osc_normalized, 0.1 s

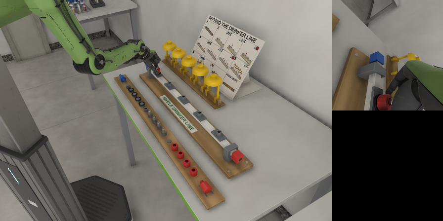R 564 -238 99, 19 -41 -89, 91 42 0, 19, tips 15 23 124, 15 71 125, 6 43 74, -10 40 66. Base. Camera -457 -821 786, 68 37 -63, 43 -90 -7

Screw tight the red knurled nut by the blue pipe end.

[0.001, 0.002, 0.000, -0.036, -0.022, 0.041, 0.60, 0.000, 0.000, 0.000, 0.000, 0.000, 0.000, 0.000, 0.000, 0.000, 0.000, 0.000, 0.000, 0.000, 0.000, 0.000]
